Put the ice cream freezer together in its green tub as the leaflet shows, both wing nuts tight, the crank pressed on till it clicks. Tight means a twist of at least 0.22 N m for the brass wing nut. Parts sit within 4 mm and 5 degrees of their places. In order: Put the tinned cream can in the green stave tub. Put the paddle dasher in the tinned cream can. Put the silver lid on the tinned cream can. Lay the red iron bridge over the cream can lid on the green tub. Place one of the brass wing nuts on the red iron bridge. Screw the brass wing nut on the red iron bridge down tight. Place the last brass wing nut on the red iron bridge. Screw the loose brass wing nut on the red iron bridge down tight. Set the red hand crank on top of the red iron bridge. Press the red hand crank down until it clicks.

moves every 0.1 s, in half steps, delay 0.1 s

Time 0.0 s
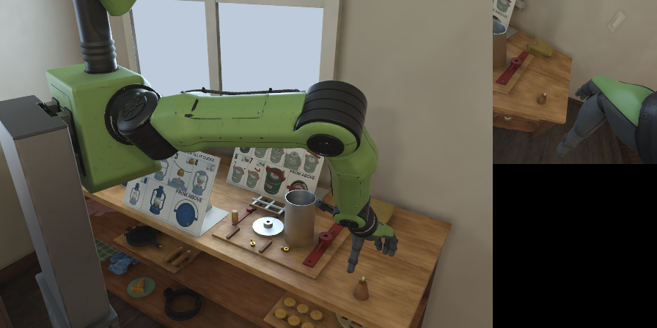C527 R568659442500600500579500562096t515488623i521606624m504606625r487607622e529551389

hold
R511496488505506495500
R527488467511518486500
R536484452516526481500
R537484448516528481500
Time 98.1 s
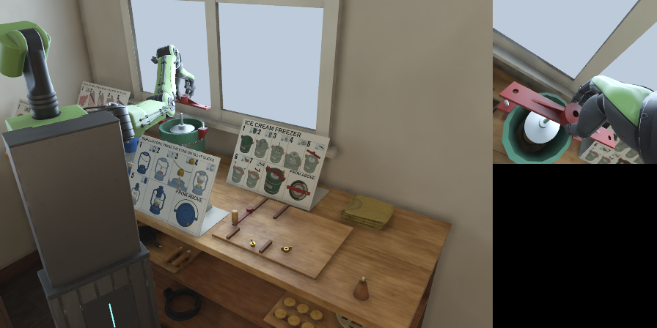C527 R427636691493600496561507579038t514520624i524572625m505573626r490543556e418619607

R484532538516498499500
R486522530513498498500
R491506513508498500500
hold
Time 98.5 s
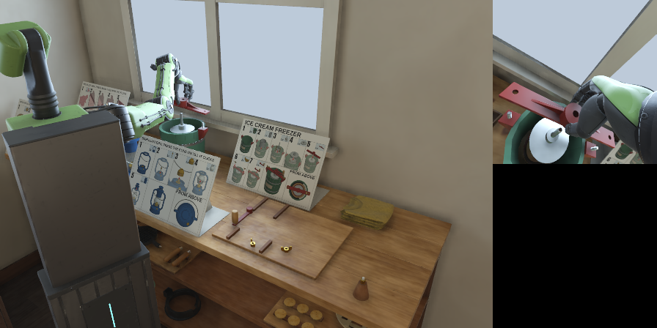C527 R424643699493600506559499580038t514520624i524572625m505573626r490543556e416622606

R499490496
hold
R499492496
R494496489498502500500t505537487m501479492
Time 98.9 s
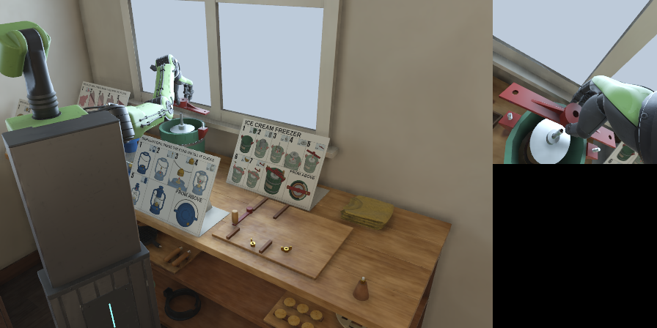C527 R424643699493600507559498580038t514520624i524572625m505573626r490543556e416623606

R490500480498504498500
R484506476496502497500
R486508481496500497500
R491510486496500497500
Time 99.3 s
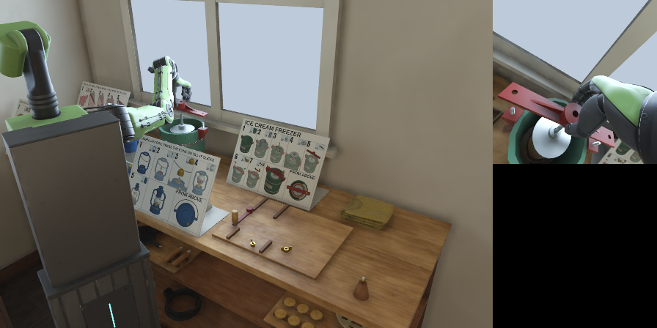C527 R422645696495600505561499579038t514520624i524572625m507573626r490543556e416626606

R496508491498500498500
R497506493
R499504496
R499502496498500500500
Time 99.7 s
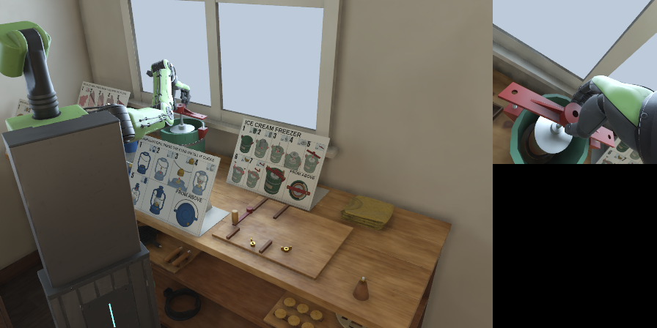C527 R421649695496600504561499579038t515520624i524572625m507573626r490543556e416628605

R499502496
R499502496500500498500
R501502496
R501502496
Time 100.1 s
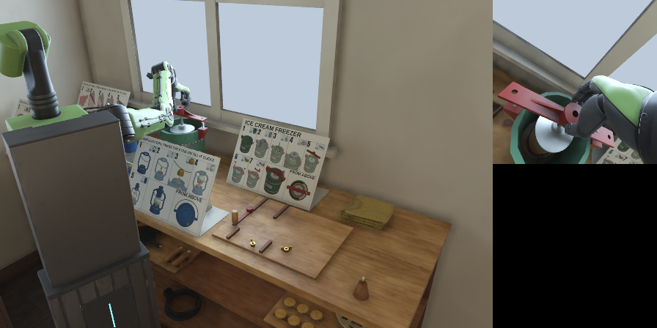C527 R421651695497600503561500580038t515520624i524572625m507573626r490543556e416629605

R501502496
hold
Rt505537487
hold
